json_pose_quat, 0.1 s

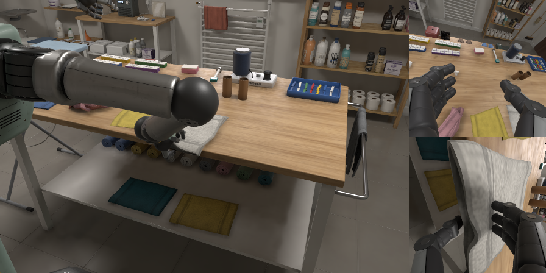R 485 -339 839, 74 1 -67, 67 0 74, 46, tips 0 -32 145, 23 31 147, 0 31 147, -23 31 147. L 738 76 1245, 81 -20 -55, -10 -97 20, 76, tips 0 48 145, 23 -46 147, 0 -46 147, -23 -46 147. Camera -398 -818 1466, 80 32 -51, 37 -93 -1
{"right": {"position": [0.485, -0.339, 0.839], "rotation": [0.286, 0.643, 0.648, 0.291], "gripper": 0.046, "thumb": [0.000, -0.032, 0.145], "index": [0.023, 0.031, 0.147], "middle": [0.000, 0.031, 0.147], "ring": [-0.023, 0.031, 0.147]}, "left": {"position": [0.738, 0.076, 1.245], "rotation": [0.112, 0.880, 0.002, 0.462], "gripper": 0.076, "thumb": [0.000, 0.048, 0.145], "index": [0.023, -0.046, 0.147], "middle": [0.000, -0.046, 0.147], "ring": [-0.023, -0.046, 0.147]}}

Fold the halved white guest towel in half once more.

{"right": {"position": [0.487, -0.338, 0.842], "rotation": [0.275, 0.648, 0.654, 0.278], "gripper": 0.034, "thumb": [0.000, -0.026, 0.145], "index": [0.023, 0.025, 0.147], "middle": [0.000, 0.025, 0.147], "ring": [-0.023, 0.022, 0.147]}, "left": {"index": [0.023, -0.045, 0.147], "middle": [0.000, -0.045, 0.147], "ring": [-0.023, -0.045, 0.147]}}
